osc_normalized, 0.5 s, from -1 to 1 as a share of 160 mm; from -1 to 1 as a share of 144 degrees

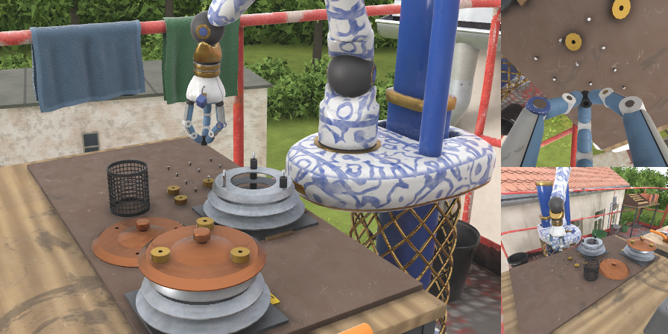R 371 -138 912, 2 -8 -100, 47 -88 7, 8, tips 0 -11 146, 12 7 146, -10 6 146. Base. Camera 955 1092 1361, -46 -81 -36, -87 50 0

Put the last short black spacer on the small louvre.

[0.215, 0.701, 0.144, 0.004, -0.002, 0.009, 1.00, 0.000, 0.000, 0.000, 0.000, 0.000, 0.000, 0.000, 0.000, 0.000, 0.000, 0.000, 0.000]
